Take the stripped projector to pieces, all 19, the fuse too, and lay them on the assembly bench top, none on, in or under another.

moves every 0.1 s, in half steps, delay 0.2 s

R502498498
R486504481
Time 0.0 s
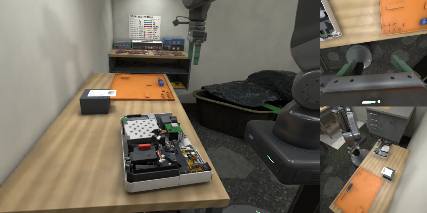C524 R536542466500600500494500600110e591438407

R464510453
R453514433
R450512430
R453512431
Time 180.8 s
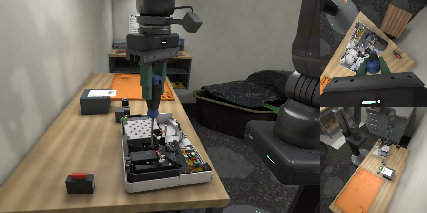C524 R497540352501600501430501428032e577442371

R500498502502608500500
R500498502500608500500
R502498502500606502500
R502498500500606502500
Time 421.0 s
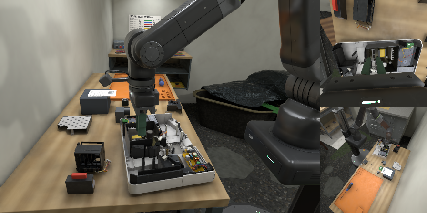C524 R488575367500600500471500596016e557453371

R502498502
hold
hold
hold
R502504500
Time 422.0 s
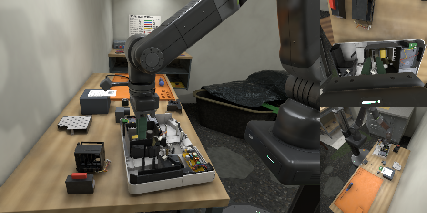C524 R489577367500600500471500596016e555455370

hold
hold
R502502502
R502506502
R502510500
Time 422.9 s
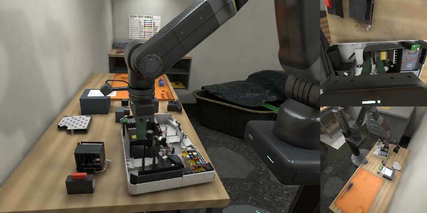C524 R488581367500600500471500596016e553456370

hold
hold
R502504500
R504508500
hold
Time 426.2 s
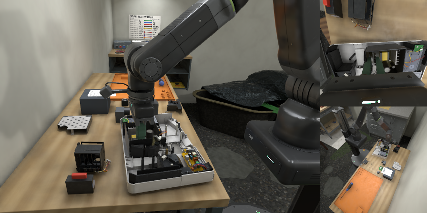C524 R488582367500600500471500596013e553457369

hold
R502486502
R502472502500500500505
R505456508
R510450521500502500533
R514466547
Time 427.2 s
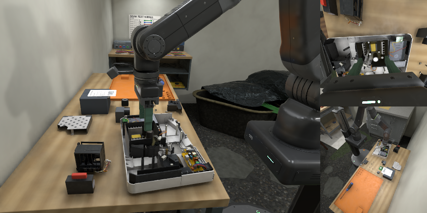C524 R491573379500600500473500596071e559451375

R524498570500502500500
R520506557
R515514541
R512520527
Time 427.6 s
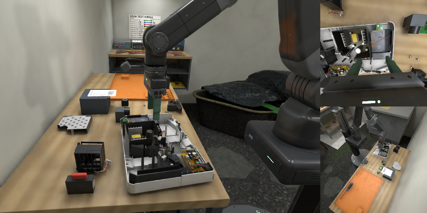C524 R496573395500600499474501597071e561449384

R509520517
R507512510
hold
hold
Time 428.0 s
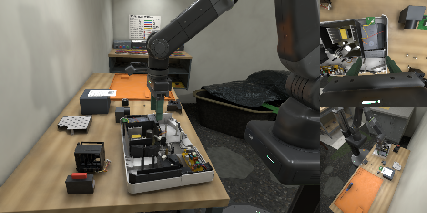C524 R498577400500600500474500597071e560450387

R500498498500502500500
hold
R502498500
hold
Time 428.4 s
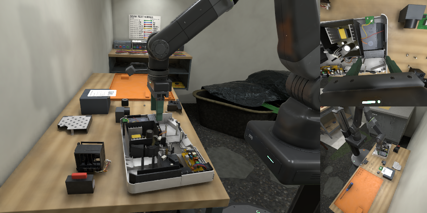C524 R498577401500600500475500597071e559450387

R500502502
R498508502500502500500
R498512502
R500512502
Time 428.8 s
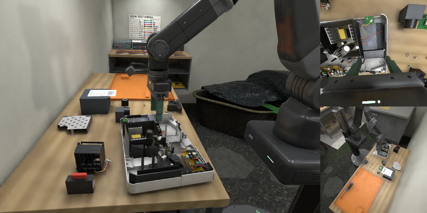C524 R498577401500600500475500597071e559450387

R502508500
hold
hold
hold
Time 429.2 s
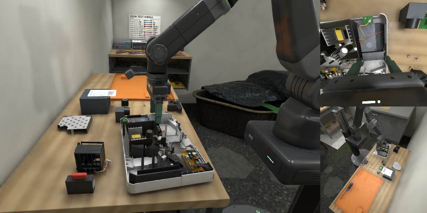C524 R498580401500600500476500597071e557451387

R500500500
R500504500
R502506500
R502504500
hold
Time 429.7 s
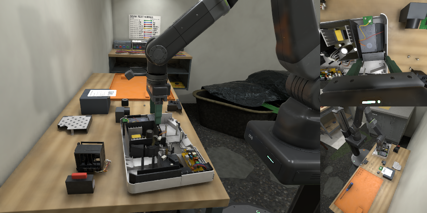C524 R498581401500600500476500597071e557452387

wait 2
R502502500
R500504500
R500504500
hold
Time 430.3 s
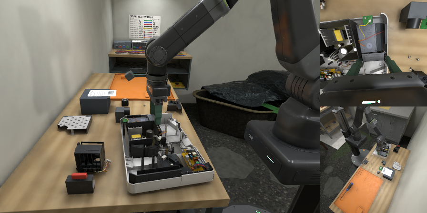C524 R498581401500600500476500597071e556452387

hold
R502500500500500500494
hold
hold
R502500500500500500504
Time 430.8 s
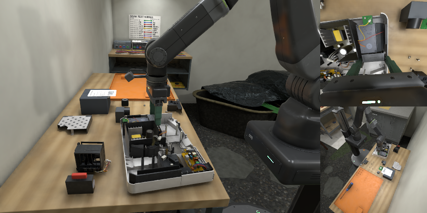C524 R498582401500600500476500597071e556452387

R502500500500500500504
hold
R502500502500500500504
hold
hold
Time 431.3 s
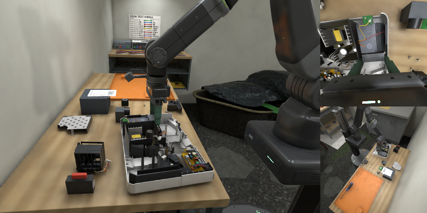C524 R498582401500600500476500597064e556452387

hold
R502496502
R502494502
hold
R502496500
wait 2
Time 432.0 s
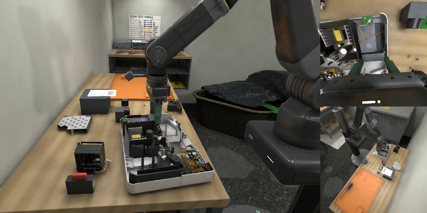C524 R498581401500600500476500597064e556452387

R502494500
R504488502
R502484500
R502484500
R502482500
R502478502
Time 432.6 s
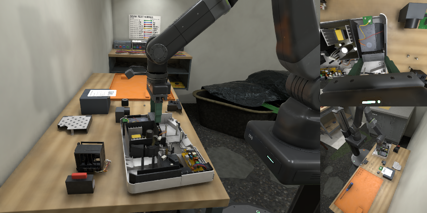C524 R498579401500600500476500597064e557451387

R502476500
R502476500
R500476500
R502476500
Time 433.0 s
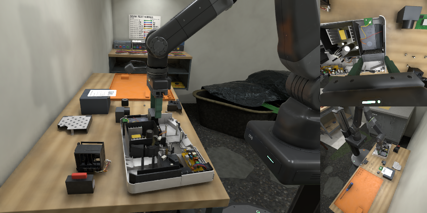C524 R498575401500600500476500597064e560449387

R502478500
R502480500
R502488500
hold
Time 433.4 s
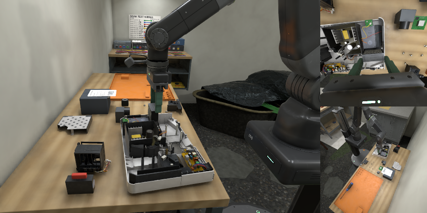C524 R498570401500600500476500597064e563447387

hold
R486490501
R468482502
R452486502500502500500
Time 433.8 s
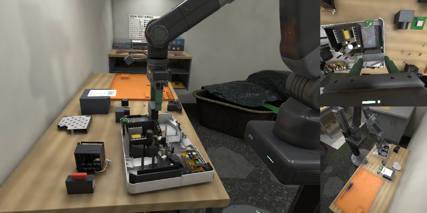C524 R498568401501600500476500597064e564447387

R440494501
R432498499500504502500
R430500501500506502500
R430504501500506500500
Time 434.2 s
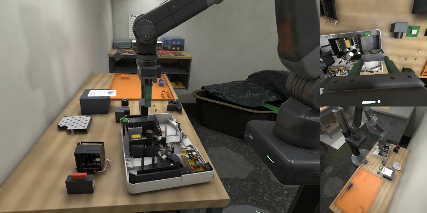C524 R487566402501600500477500597064e559450387

R428506500500506500500
R426506498500506502500
R428506498500504502500
R434516499500504502500
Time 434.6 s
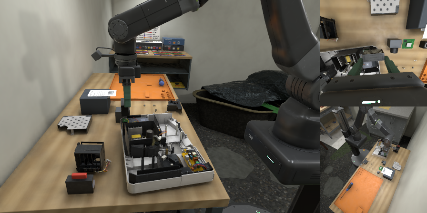C524 R471567402501600500481500598064e548458387

R440530501
R460546499
R482558495
R496554496
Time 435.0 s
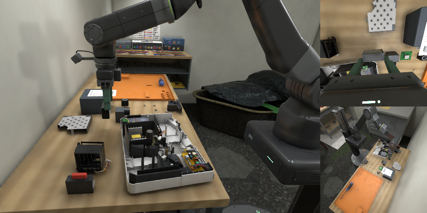C524 R456571401500600500484500599064e537469387

R500546500500502500500
R502534500
R502524500
R502512498
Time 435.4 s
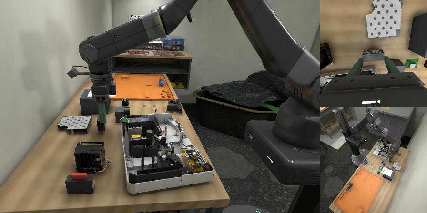C524 R453583401500600500485500599064e531476387

hold
hold
hold
R502500500
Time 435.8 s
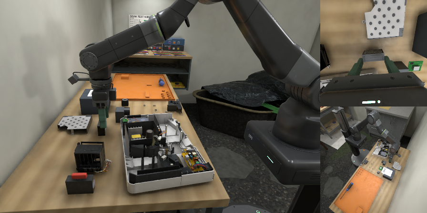C524 R453587401500600500485500599064e530478386

hold
R502502502
hold
hold
R502502500
hold
hold
R502500500500500500514
R502498500500500500511
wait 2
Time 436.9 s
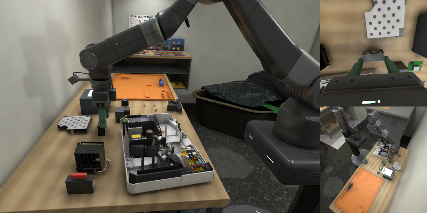C524 R453587401500600500485500599064e530478387

hold
hold
hold
R502482500
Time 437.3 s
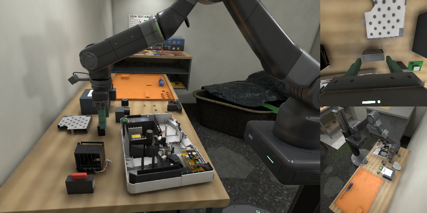C524 R453587401500600500485500599075e530478387

R502466500500498500500
R504458498500490500500
R504460498500482500504
R508466499500474500500
R514476501500468500500
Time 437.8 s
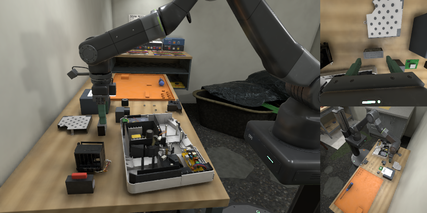C524 R453581401500600500482500598075e532475387

R518482501500466500500
R520486500500466500500
R522492500500466500500
R522492500500466500500
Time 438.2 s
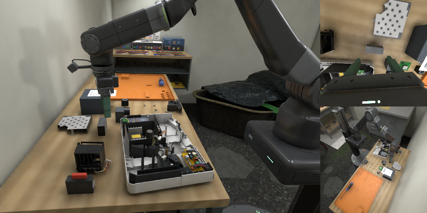C524 R455575401500600500460500592079e535471387

R524494502500466500500
R526494502500466500500
R526494502500466500500
R524494502500464500500
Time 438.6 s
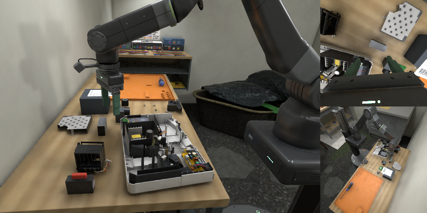C524 R459574401500600500440500580079e538467387

R524494502500464500500
R526494500500466500500
R524494500500466500500
R522494500500466500500
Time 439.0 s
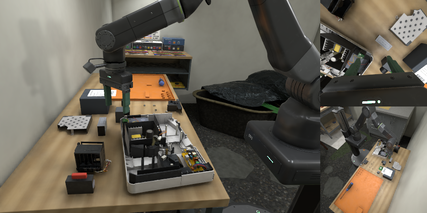C524 R465573402500600500419500558079e542464387

R524494500500466500500
R524494500500466500500
R524494498500466500500
R524496498500466500500
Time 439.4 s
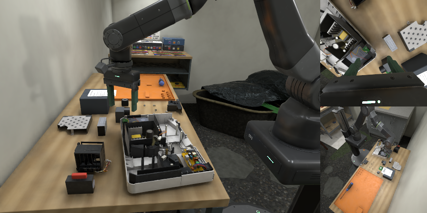C524 R470572402500600500406500535079e545461387

R524500500500466500500
R522502500500466500500
R522504500500466500500
R520508500500466500500
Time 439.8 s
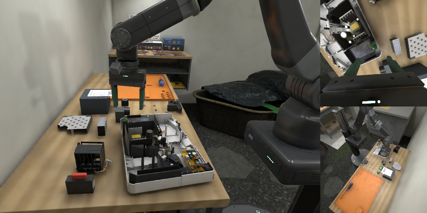C524 R475572402500600500400500510079e548458387

R522516500500470500500
R520520500500476500500
R514522501
R508522501500496500500
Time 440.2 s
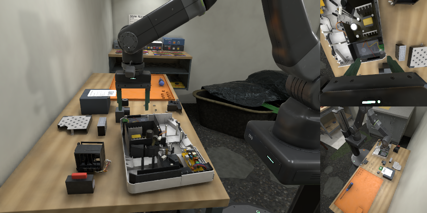C524 R480574402500600500401500485079e550457387

R504512500
R502502500
R502498500
hold
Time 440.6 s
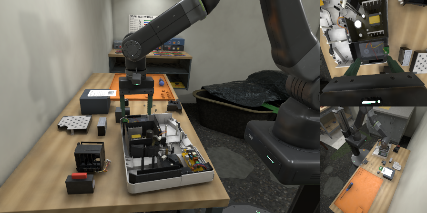C524 R481578402500600500402500478079e548458387

R502500500
R502504500
R502508500
R502508500
R502508500
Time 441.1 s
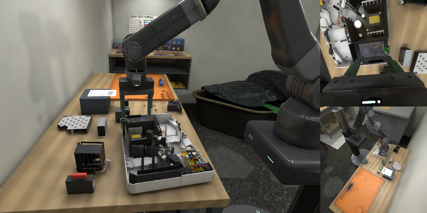C524 R481579402500600500402500479079e548458387

hold
hold
hold
R502502500
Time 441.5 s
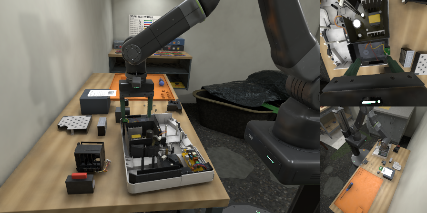C524 R481581402500600500402500479079e547459387

R502508500
R502508500
R502506500
hold
hold
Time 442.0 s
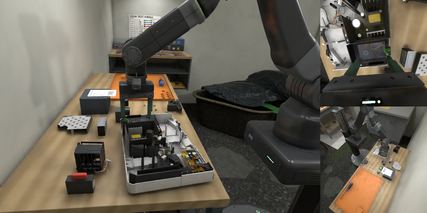C524 R481582402500600500402500479079e547459387

R502500500
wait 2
R504502500
R504506500
hold
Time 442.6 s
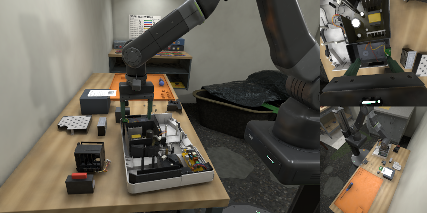C524 R481583402500600500402500479079e546460387

hold
hold
R502498500500500500460
R502498500500500500460
R502500500500500500460
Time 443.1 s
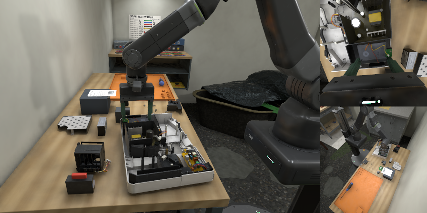C524 R482584402500600500402500479079e546460387

R502500500500500500490
R502500500500500500490
R502500500500500500490
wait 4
R502496500
R502492502
hold
hold
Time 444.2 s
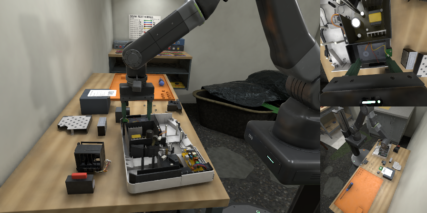C524 R482584402500600500402500479074e546460387

R500488498
R498484498
R498486498
hold
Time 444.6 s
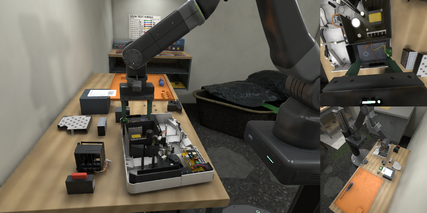C524 R482583402500600500402500478074e546460387

hold
R500496500
R500500500
R502502500500502500500
hold
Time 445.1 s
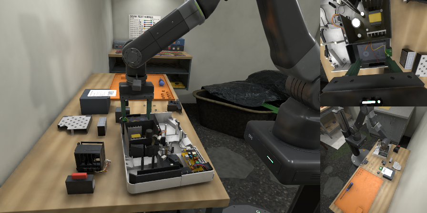C524 R481583402500600500402500478074e546460387

R502498498
R502500498
hold
hold
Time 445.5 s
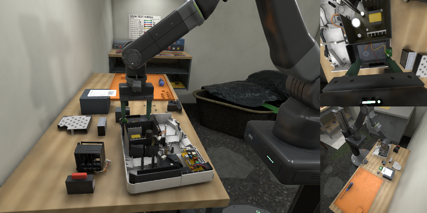C524 R481584402500600500403500478074e546460387

R502500498500504498514
R502500498500504498505
hold
hold
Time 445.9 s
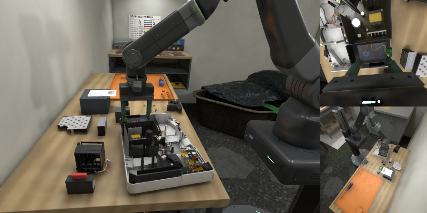C524 R481584402499600500403499477074e546460387

hold
hold
hold
hold
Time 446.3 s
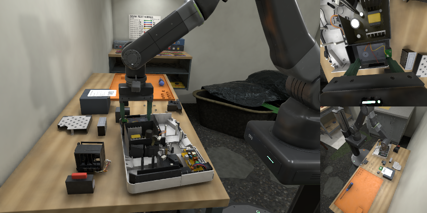C524 R481584402500600500402500479079e546460387

R502482500
R502466500
R504448496
R509440489500500500486
R526450468500500496500
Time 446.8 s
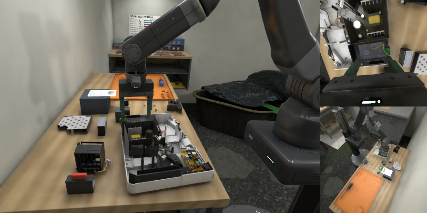C524 R481579402500600500402500479079e547458387

R542468449501498492464
R551484440503498488500
R557494437503498486460
R557498435503498484477
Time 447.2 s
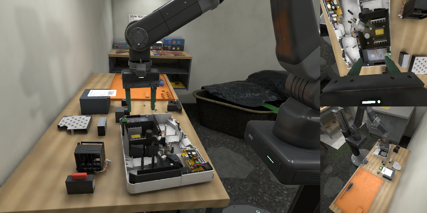C524 R486570395503600500402503478066e555453384

R557498433505500482484
R557500433505500482500
R557500435503498482500
R555502436503498482500
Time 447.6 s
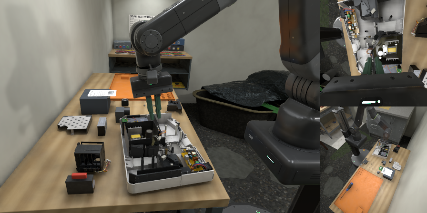C524 R500569379517599504404517478010e559450377

R551508436503498484500
R547518434503498486500
R543524434503500488500
R536530441501500492500
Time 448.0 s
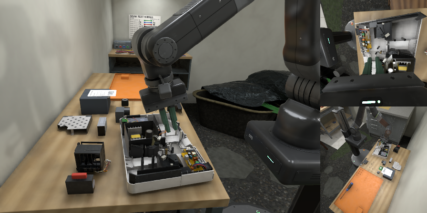C524 R511571365529596507407529477010e561451369

R530532452
R524534470
R517534491
R510528501
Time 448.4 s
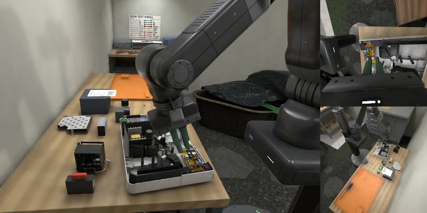C524 R519578353533594509409534477010e560454361

R508520503
R506510504
hold
hold
